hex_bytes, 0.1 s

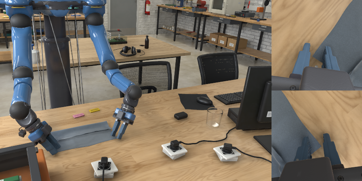R -326 677 938, 58 82 0, -7 5 -100, 26. L -69 677 1063, -36 81 -46, -83 -5 56, 27. Camera 696, 1 38 92, 100 -4 0

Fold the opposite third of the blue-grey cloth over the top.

7FB7EE7FF800800800D7280781B7F9800800800D7B
